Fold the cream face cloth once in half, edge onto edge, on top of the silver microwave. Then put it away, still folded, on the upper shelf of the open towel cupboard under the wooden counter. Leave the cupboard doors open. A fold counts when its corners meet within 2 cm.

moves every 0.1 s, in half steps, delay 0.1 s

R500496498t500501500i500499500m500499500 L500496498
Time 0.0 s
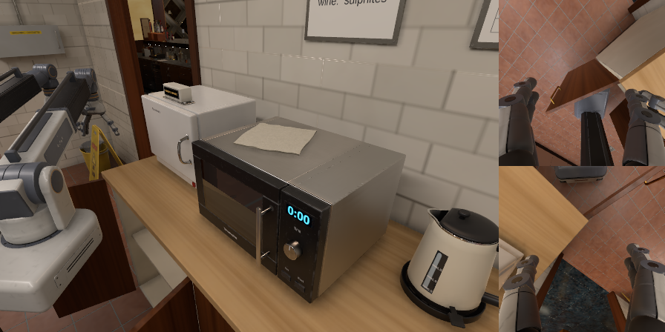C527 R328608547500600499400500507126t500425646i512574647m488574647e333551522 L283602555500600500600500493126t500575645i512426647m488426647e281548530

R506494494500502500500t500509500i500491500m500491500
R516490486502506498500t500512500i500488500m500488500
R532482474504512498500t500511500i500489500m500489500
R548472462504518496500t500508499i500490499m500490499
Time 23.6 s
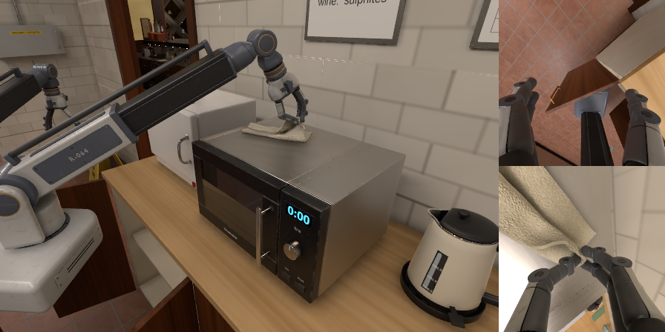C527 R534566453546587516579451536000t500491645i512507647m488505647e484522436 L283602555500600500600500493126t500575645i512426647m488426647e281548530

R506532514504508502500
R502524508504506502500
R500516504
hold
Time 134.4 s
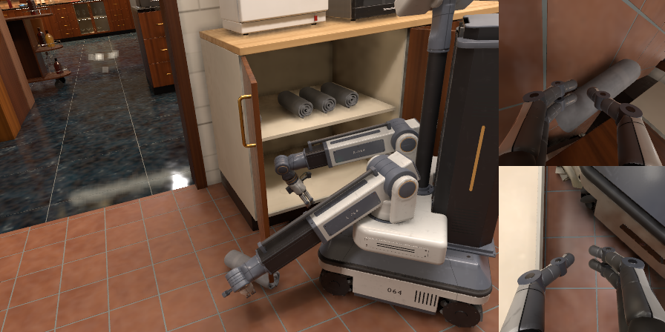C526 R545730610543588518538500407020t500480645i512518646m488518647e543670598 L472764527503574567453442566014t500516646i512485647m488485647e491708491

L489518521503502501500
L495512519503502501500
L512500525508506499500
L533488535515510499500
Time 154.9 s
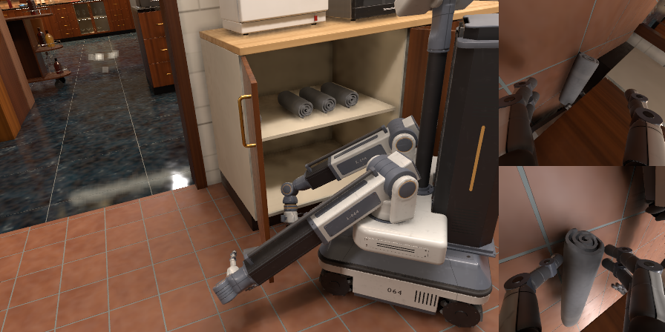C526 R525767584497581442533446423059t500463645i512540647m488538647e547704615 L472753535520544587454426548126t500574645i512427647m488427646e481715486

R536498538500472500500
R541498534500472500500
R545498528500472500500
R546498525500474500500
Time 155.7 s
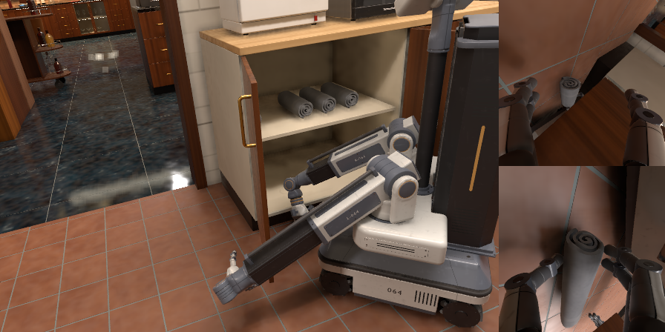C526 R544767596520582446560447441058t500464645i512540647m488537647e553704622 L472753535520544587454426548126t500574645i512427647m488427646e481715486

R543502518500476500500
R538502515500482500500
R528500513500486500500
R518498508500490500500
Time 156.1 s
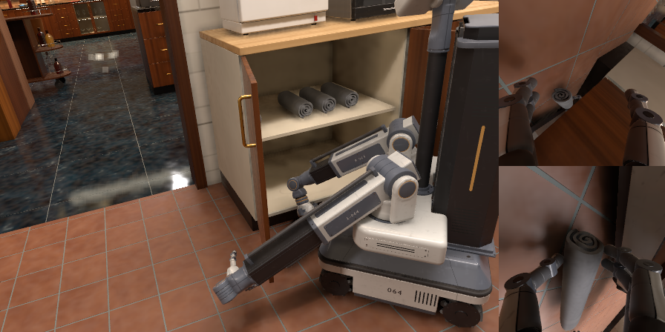C526 R553768599528582449568446451057t500464645i512540647m488537647e556704623 L472753535520544587454426548126t500574645i512427647m488427646e481715486

R508498503
Rt500518496m500486497
hold
hold
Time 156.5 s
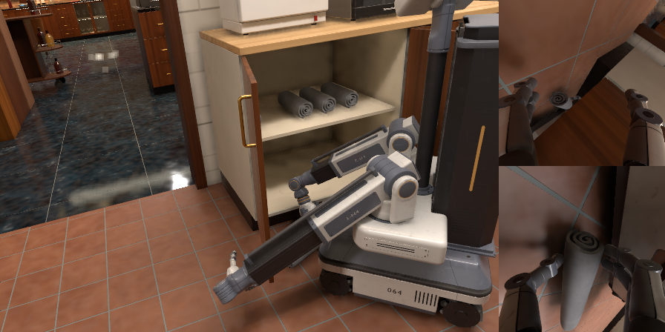C526 R555768600530582450570446453057t500464645i512539646m488537646e556704623 L472753535520544587454426548126t500574645i512427647m488427646e481715486

Rt500509498i500492499m500493499 L499488492496500501500
Rt500501500i500501500m500501500 L498476484494500502500
Rt500499500i500502500m500502500 L498460473489498504500
Rt500498500i500503500m500503500 L498446462484498504500
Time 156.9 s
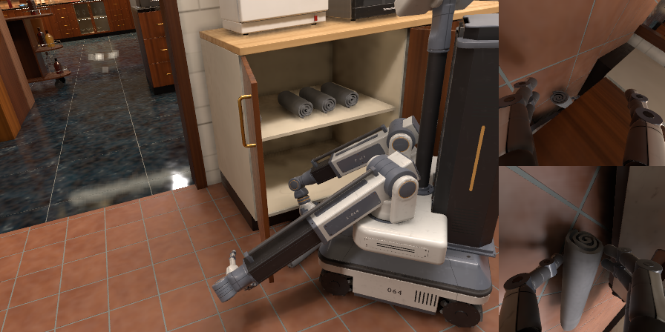C526 R555768600530582450570446453060t500462645i512541647m488539647e556704623 L472749532519548585455427551126t500574645i512427647m488427646e482709485

Rt500497500i500503500m500504500 L496430450479498506500
Rt500491500i500508500m500507500 L496422444477498507500
Rt500481500i500516500m500515500 L496416439475498507500
Rt500482500i500515500m500514500 L496416439475498507500
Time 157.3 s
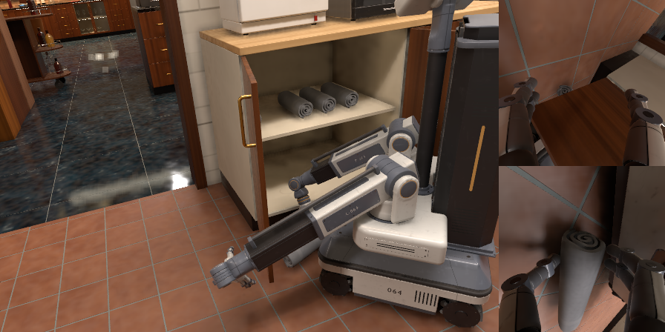C526 R555768600530582450570446453077t500453645i512549647m488546647e556704624 L470734520515562577457434562126t500574645i512427647m488427646e485689480

Rt500487500i500509500 L495418442475498507500
Rt500496500i500501500 L495418442475498507500
L497418441475498507500
Rt500501500 L497418441475496507500
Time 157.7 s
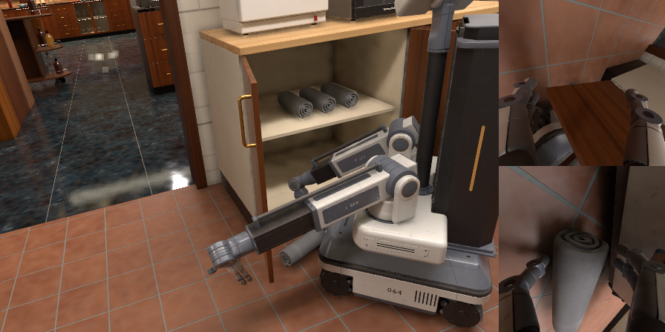C526 R555768600530582450570446453097t500442646i512557647m488555647e556704623 L469718507509576564459444572126t500574645i512427647m488427646e487668476

R499494503t500501500 L495418442475496507500
R498486505 L495418442475498507500
R495476510 L495418442475498507500
R492466514 L495418442475498507500
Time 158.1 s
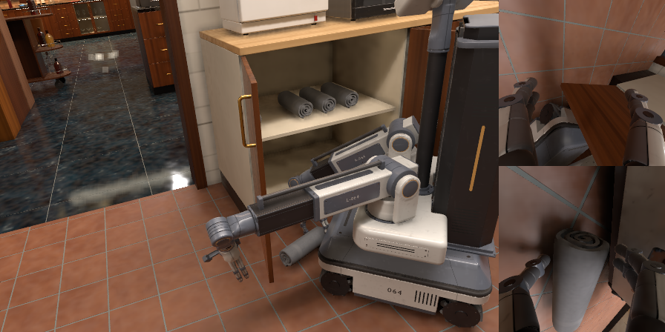C526 R554766601529582450570446453096t500443645i512556647m488555647e556702624 L468701494503587549460456580126t500574645i512427647m488427646e489649473

R492456514 L497418441475496507500
R492448514 L497418441475496507500
R493446509502502499500 L497420441475496507500
R495448504505506496500 L495420442476498509500
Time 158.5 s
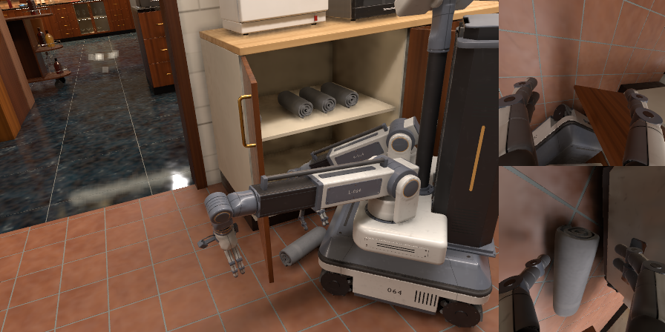C526 R552756604529582451570446452096t500443645i512556647m488556647e555694626 L467685481497594533460469586126t500574645i512427647m488427646e492631470

R495458498508514493500 L495420442476498509500
R493472494511520489500 L495418442475496507500
R492484490517524487500 L497418441475496507500
R491492488518528487500 L497420441476496509500
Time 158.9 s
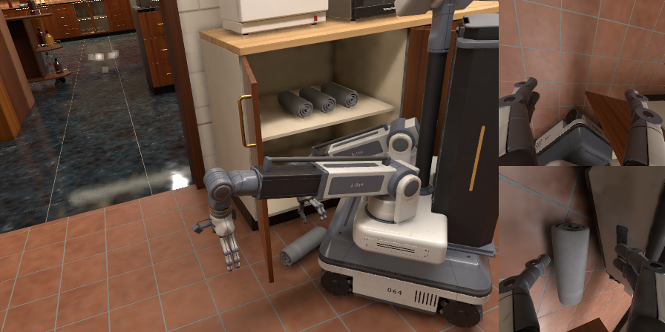C526 R551750603529584454559446439096t500443645i512556647m488556647e555688624 L465668469490598516460482590126t500574645i512427647m488427646e493615468

R491496486520530486500 L497420441476498509500
R491498488520530486500 L496422444476498509500
R491498488520530486500 L496428450478496509500
R491496488519532488500 L496440456481496507500
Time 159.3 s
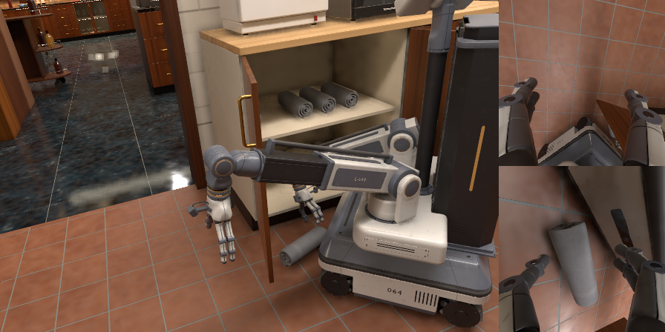C526 R549749601529587460538452421096t500443645i512556647m488556647e553686619 L464652456483599499458494591126t500574645i512427647m488427646e495602467

R491496486519532488500 L499456468484498504500
R492496486519532488500 L500470478490500502500
R491498488519532488500 L501484491
R491498488520532490500
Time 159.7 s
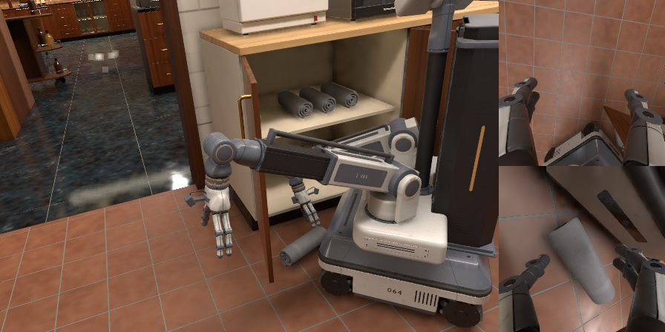C526 R547749598528590466514462409096t500443645i512556647m488556647e552684614 L464646451481598492458500591126t500574645i512427647m488427646e496597466

R491498488520532490500 L500498500
R493496488518532491500
R491496488518532491500
R491496486519532493500
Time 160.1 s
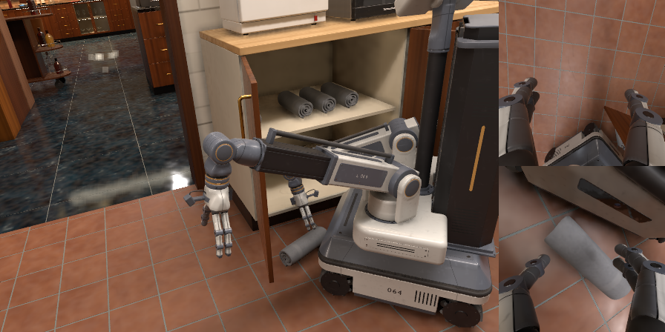C526 R545749596528592473489475404096t500443645i512556647m488556647e551683609 L464646451481598491458500591126t500574645i512427647m488427646e496597466

R491496486519532493500
R491496488519534493500
R491498488519534493500
R493498488519534495500
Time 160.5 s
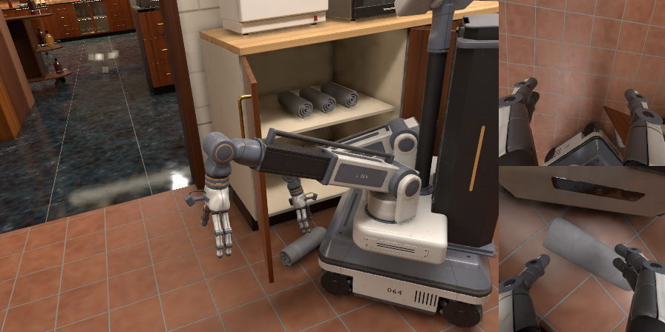C526 R543749594527594479465489407096t500443645i512556647m488556647e550682604 L464646451481598492458500591126t500574645i512427647m488427646e496597466

R493498488519534495500
R491496486518534495500
R491496486518534497500
R491496488518534497500
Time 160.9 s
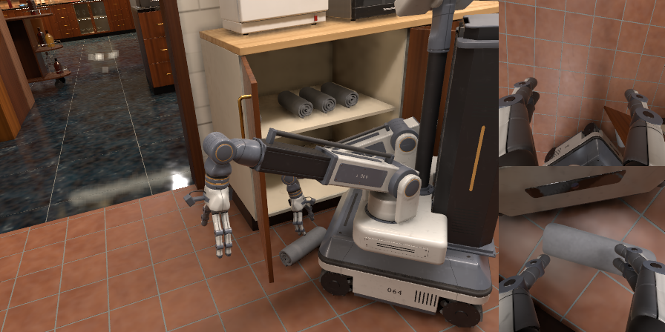C526 R541749591526596486443504418096t500443645i512556647m488556647e549681598 L464646451481598492458500591126t500574645i512427647m488427646e496597466

R491498488518534497500
R491498488518534497500
R491496488519534499500
R491496488519534499500
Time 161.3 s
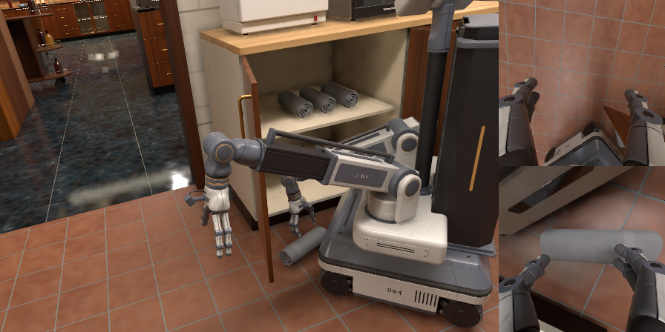C526 R540749589525596493425515436096t500443645i512556647m488556647e548681593 L464646451481598492458500591126t500574645i512427647m488427646e496597466

R492498486517534500500
R492498486517534500500
R491496488518534502500
R491496488518534502500
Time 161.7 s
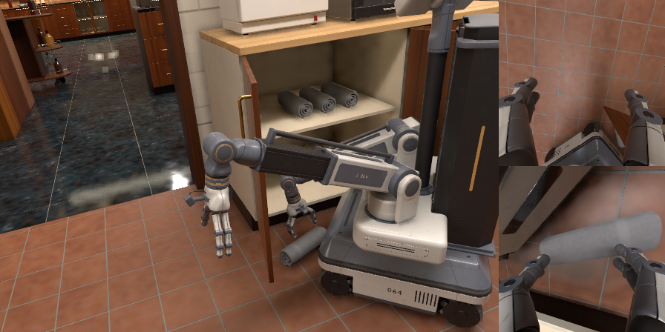C526 R538748586525597500412522459096t500443645i512556647m488556647e546680588 L464646451481598492458500591126t500574645i512427647m488427646e496597466

R491498488518534502500
R492498486519534504500
R491498488519534504500
R491498488517534504500
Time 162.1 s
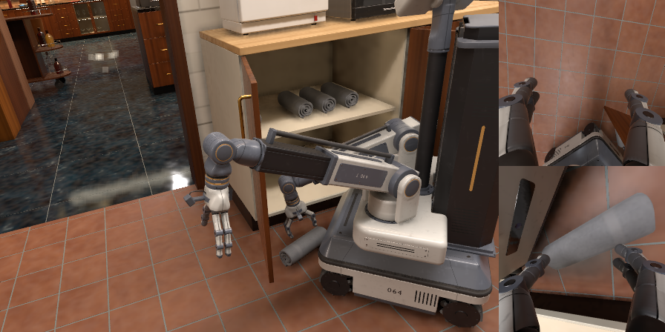C526 R536748584524597507404524485096t500443645i512556647m488556647e545680583 L464646451481598492458500591126t500574645i512427647m488427646e496597466

R491498488517536504500
R492496486517536506500
R492496486517534506500
R491496488517534506500
